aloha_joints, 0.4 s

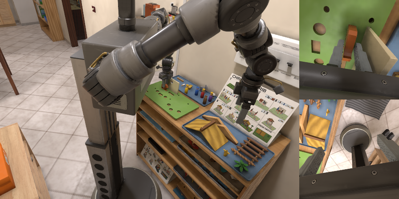R joints 133 -1 -136 98 -38 37 -165, 517 -59 410, 0 0 -100, -11 -99 0, 110. L joints 52 95 -120 108 -23 -14 54, 142 599 60, 0 0 -100, 63 78 0, 23. Torso joints 932. Base. Camera 295 -685 862, -17 79 -59, 97 24 4
[0.911, 1.664, -2.097, 1.884, -0.396, -0.237, 0.934, 0.21, 2.323, -0.025, -2.377, 1.718, -0.661, 0.641, -2.874, 1.00, 0.932, 0.000, 0.000, 0.000]

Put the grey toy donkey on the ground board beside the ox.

[0.931, 1.739, -2.029, 1.947, -0.490, -0.238, 0.927, 0.21, 2.324, -0.023, -2.376, 1.721, -0.661, 0.639, -2.873, 1.00, 0.932, 0.000, 0.000, 0.000]
